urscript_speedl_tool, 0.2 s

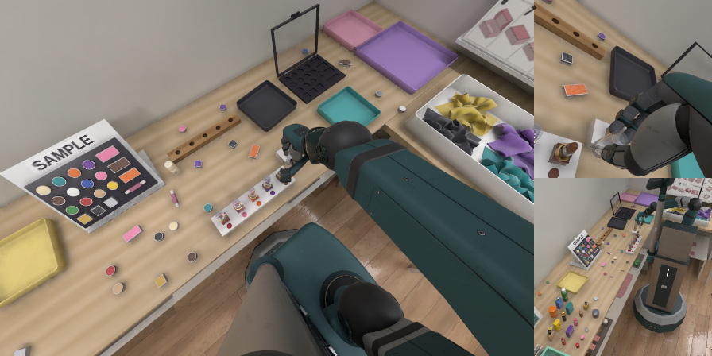R 65 452 240, 0 100 -3, -31 3 95, 13, tips 16 33 124, 22 60 125, 4 60 125. Base. Head 52 69. Camera 606, 0 93 36, 100 0 0

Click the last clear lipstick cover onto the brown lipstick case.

speedl(in_tool([0.066, -0.016, 0.035, 0.03, 0.02, -0.16]), a=5)
rq_move(255)
set_thumb([0.000, 0.000, 0.000])
set_index([0.000, 0.000, 0.000])
set_middle([0.000, 0.000, 0.000])
set_base([0.000, 0.000, 0.00])
set_head([0.00, 0.00])
